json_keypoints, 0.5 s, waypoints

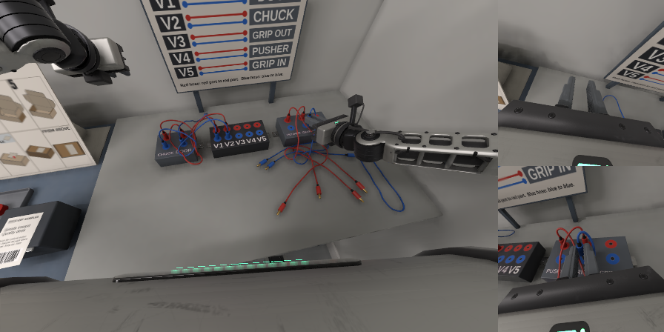R 523 -234 84, 87 32 -37, 35 -94 0, 12. L 555 300 240, 75 13 -64, 17 -98 0, 23. Base. Head -3 57. Camera 110 -4 463, 54 -3 -84, -6 -100 0
{"right": {"points": [418.7, -272.3, 128.6, 517.6, -218.8, 83.7, 528.6, -248.6, 83.8]}, "left": {"points": [464.4, 284.3, 316.9, 558.5, 279.2, 239.6, 551.0, 321.2, 239.6]}, "base": [0.0, 0.0, 0.000], "head": [-0.059, 1.001]}

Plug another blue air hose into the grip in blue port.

{"right": {"points": [418.4, -273.1, 121.6, 519.8, -224.9, 78.2, 526.8, -243.7, 78.1]}, "left": {"points": [464.2, 284.4, 317.0, 558.3, 279.2, 239.7, 550.9, 321.3, 239.6]}, "head": [-0.057, 0.998]}
